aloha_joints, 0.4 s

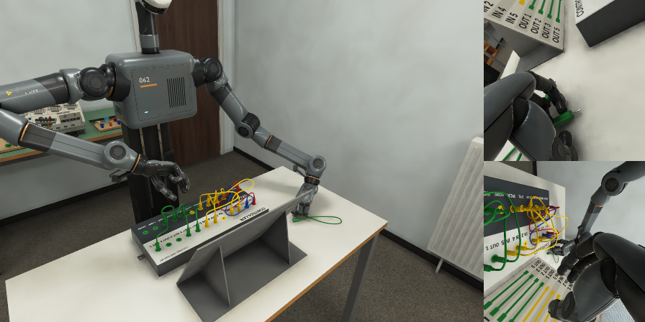R joints 16 91 -66 144 5 -5 -18, 380 -104 237, 70 25 -67, -34 94 0, 35, tips 16 21 124, 26 73 125, 6 73 125, -13 40 66. L joints 17 26 21 42 -124 79 70, 506 379 -1, 0 0 -100, -37 93 0, 11, tips 17 -27 107, 26 -66 108, 6 -44 75, -13 -40 66. Torso joints 797. Base. Camera 1104 -448 763, -68 57 -46, 63 77 2
[0.300, 0.450, 0.371, 0.735, -2.167, 1.373, 1.228, 0.12, 0.017, -0.027, 0.107, 0.026, -0.066, 0.108, 0.006, -0.044, 0.075, -0.013, -0.040, 0.066, 0.281, 1.589, -1.150, 2.508, 0.080, -0.088, -0.311, 0.37, 0.016, 0.021, 0.124, 0.026, 0.073, 0.125, 0.006, 0.073, 0.125, -0.013, 0.040, 0.066, 0.797, 0.000, 0.000, 0.000]

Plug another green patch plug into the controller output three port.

[0.303, 0.451, 0.371, 0.724, -2.170, 1.368, 1.222, 0.05, 0.017, -0.031, 0.108, 0.026, -0.060, 0.109, 0.006, -0.044, 0.075, -0.013, -0.040, 0.066, 0.290, 1.588, -1.157, 2.508, 0.083, -0.091, -0.312, 0.37, 0.016, 0.022, 0.124, 0.026, 0.072, 0.125, 0.006, 0.073, 0.125, -0.013, 0.040, 0.066, 0.796, 0.000, 0.000, 0.000]
